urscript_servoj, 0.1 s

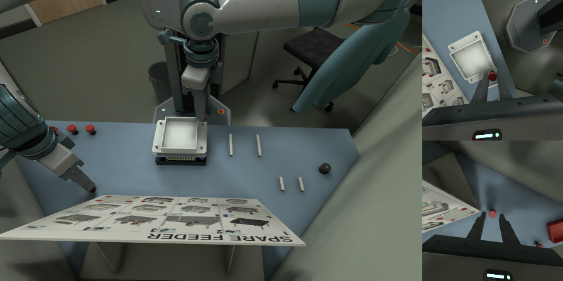R joints 96 30 -102 80 -84 82 -102, 707 -202 63, 0 0 -100, -50 -87 0, 39. L joints 102 31 -95 114 -81 87 157, 527 102 137, -1 0 -100, -96 26 1, 23. Torso joints 624. Base. Camera 921 121 578, -56 1 -83, -1 100 2
servoj([1.6670, 0.5304, -1.7813, 1.3889, -1.4641, 1.4245, -1.7785]) # right
rq_move(177) # right
servoj([1.7718, 0.5377, -1.6639, 1.9937, -1.4085, 1.5141, 2.7464]) # left
rq_move(209) # left
set_torso([0.624])
set_base([0.000, 0.000, 0.0000])

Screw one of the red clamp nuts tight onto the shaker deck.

servoj([1.7625, 0.5354, -1.6688, 2.0013, -1.4233, 1.5013, 2.7610]) # left
rq_move(255) # left
set_base([0.000, 0.000, 0.0001])
